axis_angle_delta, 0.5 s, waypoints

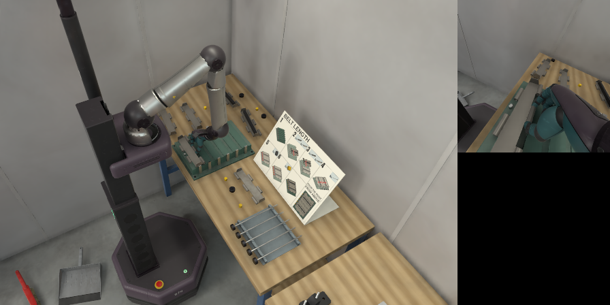R 300 59 71, -31 0 -95, -3 100 1, 18, tips 15 24 124, 15 69 125, 6 45 63, -10 43 56, -22 42 51. Base. Camera -182 -1120 1488, 32 57 -75, 87 -49 1

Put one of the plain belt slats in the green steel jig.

position: 0.1 0.0 -0.6; rotation: -0.80 -0.49 0.34 0.4; gripper: 2.6; thumb: 0.0 -0.5 0.0; index: 0.0 0.5 0.0; middle: 0.0 0.0 0.0; ring: 0.0 0.0 0.0; little: 0.1 0.0 0.0
base: 0.0 0.0 0.0
